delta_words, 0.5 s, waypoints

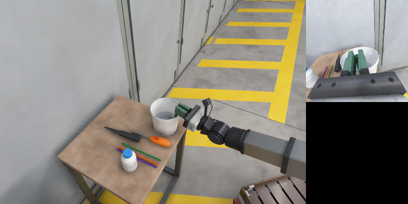R 93 630 590, -78 -11 62, 62 0 79, 10. Camera 1371, -2 71 71, 100 3 0

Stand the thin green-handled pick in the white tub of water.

R down 2 tipaway 0 open 30
